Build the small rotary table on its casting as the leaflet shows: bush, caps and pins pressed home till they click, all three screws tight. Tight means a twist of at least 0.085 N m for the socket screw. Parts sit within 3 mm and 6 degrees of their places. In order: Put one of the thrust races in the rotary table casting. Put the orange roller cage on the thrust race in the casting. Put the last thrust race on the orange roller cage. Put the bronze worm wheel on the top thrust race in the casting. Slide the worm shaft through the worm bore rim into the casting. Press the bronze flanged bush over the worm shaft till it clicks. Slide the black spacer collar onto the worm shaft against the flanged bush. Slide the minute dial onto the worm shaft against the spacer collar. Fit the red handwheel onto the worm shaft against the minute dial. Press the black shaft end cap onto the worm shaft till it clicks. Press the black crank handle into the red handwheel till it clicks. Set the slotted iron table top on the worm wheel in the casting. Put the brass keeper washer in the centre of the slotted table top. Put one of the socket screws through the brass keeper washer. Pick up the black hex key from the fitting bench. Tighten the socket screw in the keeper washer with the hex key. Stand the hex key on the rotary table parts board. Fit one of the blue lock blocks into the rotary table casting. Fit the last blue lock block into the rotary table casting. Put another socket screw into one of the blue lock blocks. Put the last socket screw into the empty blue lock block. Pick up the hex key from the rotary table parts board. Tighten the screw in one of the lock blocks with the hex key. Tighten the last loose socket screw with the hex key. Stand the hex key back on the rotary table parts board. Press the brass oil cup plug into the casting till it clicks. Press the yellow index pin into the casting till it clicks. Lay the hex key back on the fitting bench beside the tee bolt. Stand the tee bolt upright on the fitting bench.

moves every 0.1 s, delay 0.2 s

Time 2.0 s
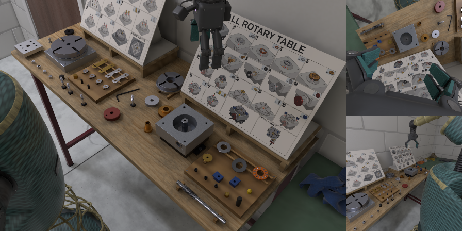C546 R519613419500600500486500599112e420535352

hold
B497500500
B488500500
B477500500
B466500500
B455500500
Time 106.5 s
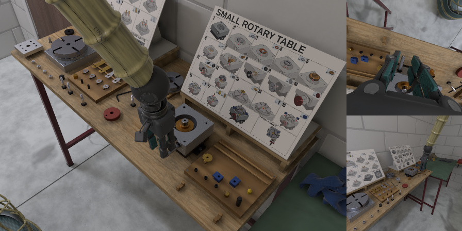C546 R492666388509599509430500571031e422508371

hold
R499499501
hold
R500498501
hold
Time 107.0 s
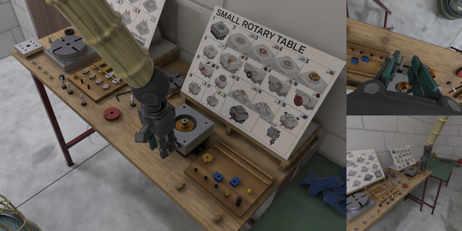C546 R492666388509599509430500571031e422508371

hold
hold
hold
R499500500
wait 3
R499499501500502500508
R498499501500505500500
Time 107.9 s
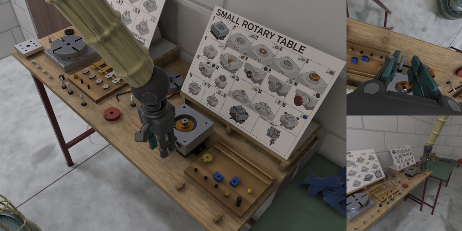C546 R492666388509599509430500571031e422508371

R496499502500510501500
R495498502500515502500
R494497503500517502500
R494497502500518501500
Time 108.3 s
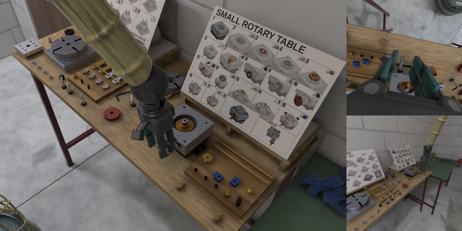C546 R491666388509599508438499579039e420508374

R494498502500519501500
R494498503500518502500
R494498504500518502500
R494497503500518502500
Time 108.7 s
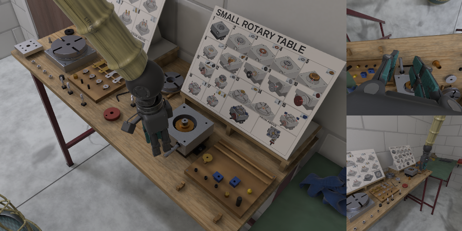C546 R488665389508599506462498593039e417508382

R493497503500518502500e488503526
R494498503500518501500
R494498503500518501500
R494498502500518502500
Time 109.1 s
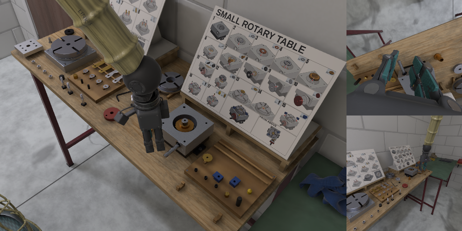C546 R486664390507600504489497599039e412508392

R494498502500518502500
R494497503500518502500
R494497503500518502500
R494498503500518502500
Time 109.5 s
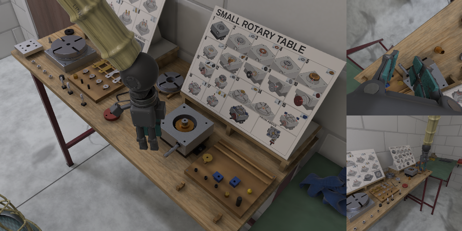C546 R483663392505600502517497599039e408510402

R494498502500518502500
R494498502500519502500
R494498503500519502500
R494498503500518501500e490509521
